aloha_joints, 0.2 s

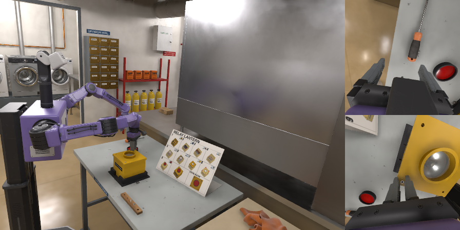R joints 99 2 74 66 -46 -95 -49, 538 50 150, 0 0 -100, -65 -76 1, 17. L joints 125 45 8 69 -21 -65 31, 538 521 92, 0 0 -100, 41 -91 0, 94. Torso joints 742. Base. Camera 300 -1344 809, 32 90 -28, 95 -31 8
[2.175, 0.784, 0.142, 1.208, -0.365, -1.136, 0.545, 1.00, 1.725, 0.029, 1.286, 1.155, -0.810, -1.661, -0.850, 0.18, 0.742, 0.000, 0.000, 0.000]

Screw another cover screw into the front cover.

[2.173, 0.784, 0.142, 1.208, -0.365, -1.134, 0.545, 1.00, 1.666, 0.042, 1.369, 1.156, -0.876, -1.726, -1.363, 0.18, 0.743, 0.000, 0.000, 0.000]
